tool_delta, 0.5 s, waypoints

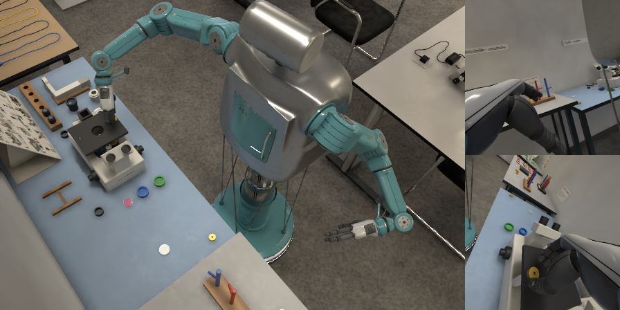R -395 1276 992, 0 100 0, 8 0 -100, 36, tips 15 21 124, 21 72 125, 4 72 125. L 438 1320 552, -72 67 15, 63 55 54, 96, tips 15 12 123, 21 -106 124, 4 -106 125. Base. Camera 1471, 5 84 54, 100 -6 0

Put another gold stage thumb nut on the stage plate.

R534633434501500489501t500500500i500500500m500500500 L500500500 B500500500
